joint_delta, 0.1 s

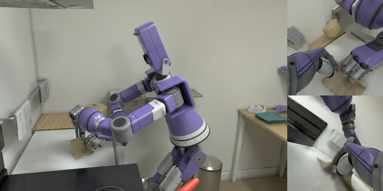R joints 86 14 -117 105 -30 -94 112, 494 59 32, 74 10 -67, 66 10 74, 10, tips 16 39 120, 21 62 124, 4 66 124, -13 66 122. L joints 91 29 -69 80 92 -67 -42, 538 28 79, -1 1 -100, -10 100 1, 0, tips 17 -47 121, 21 -58 125, 4 -56 124, -13 -53 122. Torso joints 449. Base. Camera 380 1310 724, -15 -95 -29, -99 15 2

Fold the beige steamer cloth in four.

R496499498498497500501493t500504499i500496499m500496499r500495500 Lt501485493i499514495m500505498r500500500 B500500500
